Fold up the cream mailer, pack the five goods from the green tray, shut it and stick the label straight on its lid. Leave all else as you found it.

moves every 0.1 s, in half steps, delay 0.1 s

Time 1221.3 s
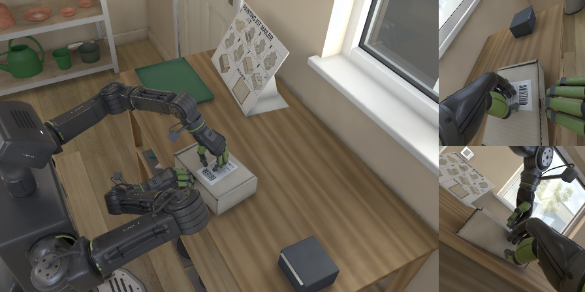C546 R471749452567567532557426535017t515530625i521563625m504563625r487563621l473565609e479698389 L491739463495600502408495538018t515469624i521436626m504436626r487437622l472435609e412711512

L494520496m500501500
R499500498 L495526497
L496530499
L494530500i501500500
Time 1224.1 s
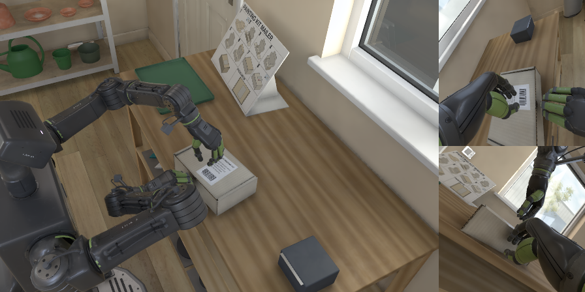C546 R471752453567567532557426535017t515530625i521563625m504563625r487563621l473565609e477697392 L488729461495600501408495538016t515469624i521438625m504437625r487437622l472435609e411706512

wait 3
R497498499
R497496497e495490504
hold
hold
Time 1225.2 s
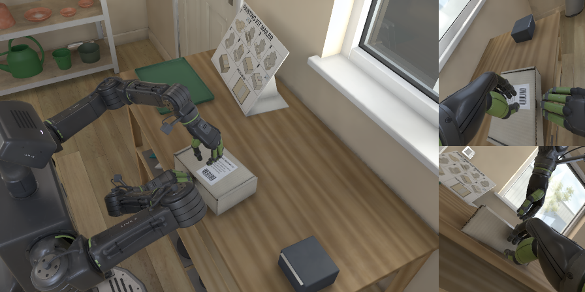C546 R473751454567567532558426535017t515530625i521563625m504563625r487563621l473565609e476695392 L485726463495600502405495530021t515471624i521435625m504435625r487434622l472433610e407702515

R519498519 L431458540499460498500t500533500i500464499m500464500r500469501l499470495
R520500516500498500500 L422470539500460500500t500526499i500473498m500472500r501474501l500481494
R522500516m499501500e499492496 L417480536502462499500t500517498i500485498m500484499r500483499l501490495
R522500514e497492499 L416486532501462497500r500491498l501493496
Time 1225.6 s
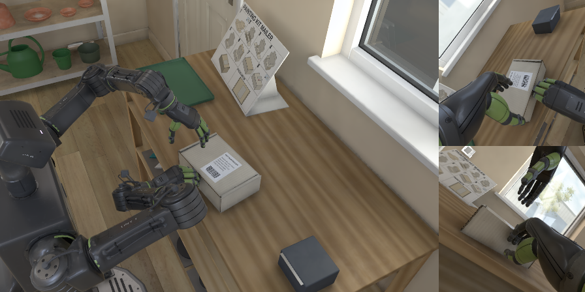C546 R476751458567567532557426535017t515530625i521563625m504563625r487563621l473565609e477695391 L471718471497600500400497504090t515504625i521399625m504399626r487402623l472404607e398698521

R520498514500500500500e503500495 L417488530499462498500m500498500
R522498514e506506492 L415490531500462500500l499494497
R520498510e509512489 L415492531502462499500l499495497
R497494492e512518485 L415492531502464499500
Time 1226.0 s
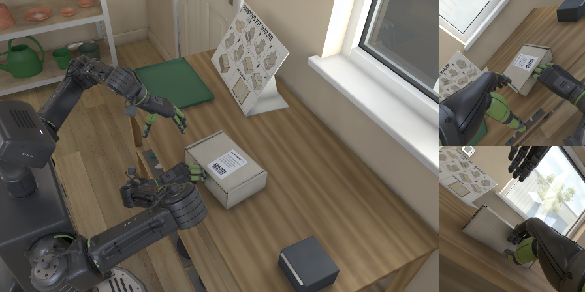C546 R482752462567567532557426536017t515530625i521563625m503563625r487563621l473565609e478696390 L451716479500600500404500472096t515512623i521394624m504394625r487393621l473399604e381695528

R476484472m501501500 L422492526500466500500
R475460462 L452494514500478500500
R485434461 L484496503
R494424464e494438456
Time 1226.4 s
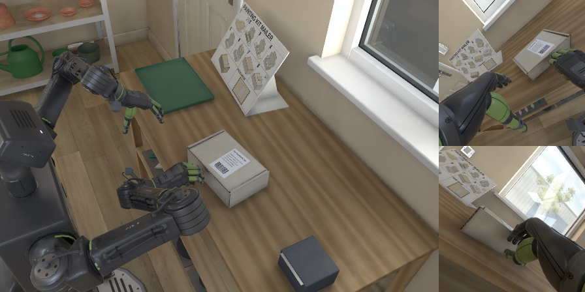C546 R478746456567567532557426536018t515530625i521563625m504564625r487563621l473565609e479693384 L438715484501600500412501453096t515512623i521394624m504394625r487393621l473399604e373695530

R498428469m500499500e488434458
R497454480e491460473 L499498496501500502500
hold
L499498498
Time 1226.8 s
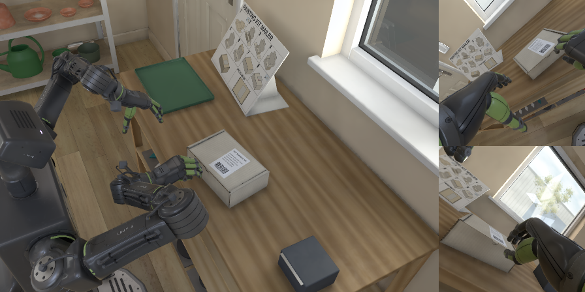C546 R478734451567567532557426536018t515530625i521563625m504563625r487563621l473565609e478684378 L438715484500600500412500453096t515512623i521394624m504394625r487393621l473399604e374694530

hold
hold
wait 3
L501498496
hold
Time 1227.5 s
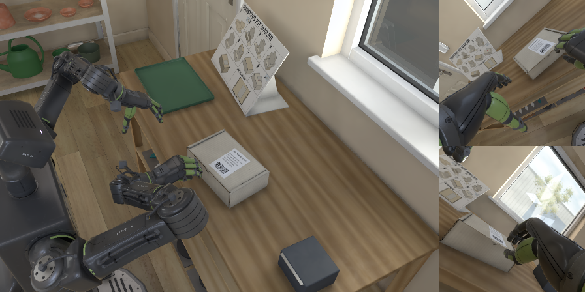C546 R478734451567567532557426536017t515530625i521563625m504563625r487563621l473565609e478684378 L438715484500600500412500453096t515512623i521394624m504394625r487393621l473399604e374694530

hold
hold
R515478470495496510500t500495499i500506500m500506500r500506500l500506500
R530458439490492520500t500483499i500518500m500516500r501512501l499518500
R536452425489490525500t500471499i500529500m500529500r500527501l499524500e495472339 L498496494
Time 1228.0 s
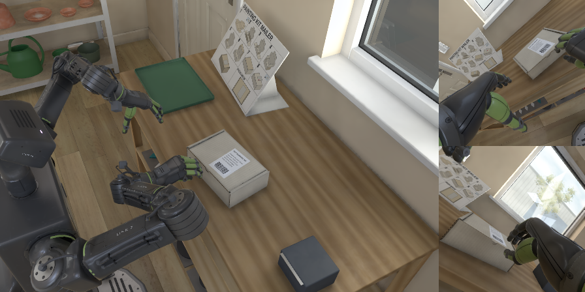C546 R480731448563571531560430539022t515528624i521566625m504566625r487566621l473568609e479681364 L438715484500600500412500453096t515512623i521394624m504394625r487393621l473399604e374694530

R536458427489490525500t500466500i500535500m500536500r500530502l500526496e479484344
R534460432489490523500t500473499i500527499m500528500r500529499l501519494
R532460432489490523500t500484498r500518498l501514493
R532460432489490525500r500510498
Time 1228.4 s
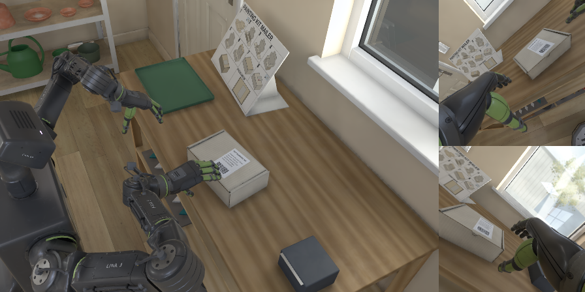C546 R487723432547584529568446549096t515492624i522604625m504603626r487601623l472597606e473680332 L438715484500600500412500453096t515512623i521394624m504394625r487393621l473399604e374694530

R529464435491492522500
R516476461494494515500m500501500l499504498
hold
hold
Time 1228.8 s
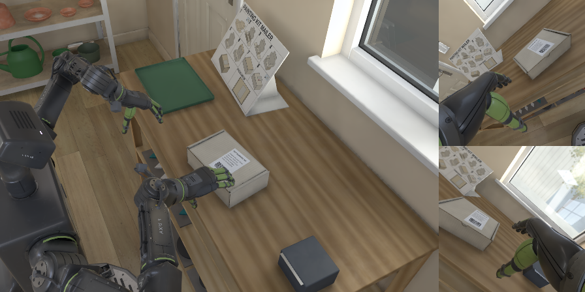C546 R492718421533591526572458555096t515488623i521606624m504606626r487607621l473601604e469684319 L438715483500600500412500453096t515512623i521394624m504394625r487393621l473399604e374694530

hold
hold
hold
R499498498
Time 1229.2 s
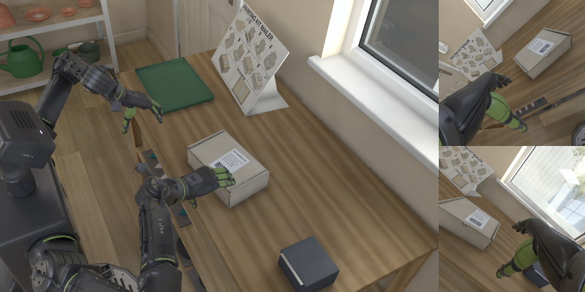C546 R492718421533591526572458556096t515488623i521606624m504606626r487607621l472604602e469684319 L438715484500600500412500453096t515512623i521394624m504394625r487393621l473399604e374694530

hold
hold
hold
hold
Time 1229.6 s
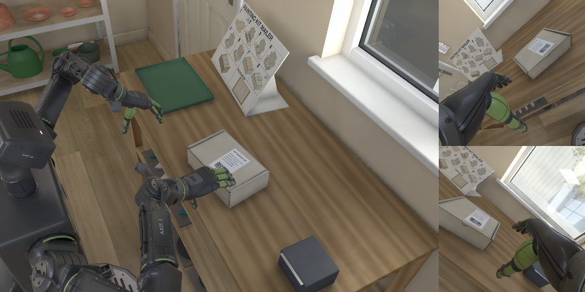C546 R492718421533591526572458556096t515488623i521606624m504606626r487607621l472604602e468684318 L438715484500600500412500453096t515512623i521394624m504394625r487393621l473399604e374694530

hold
hold
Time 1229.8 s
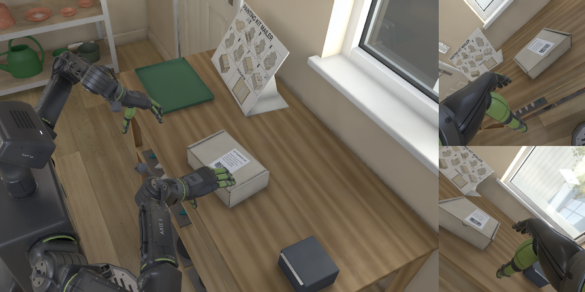C546 R492718421533591526572458556096t515488623i521606624m504606626r487607621l472604602e468684318 L438715484500600500412500453096t515512623i521394624m504394625r487393621l473399604e374694530

hold
hold
hold
hold
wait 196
done
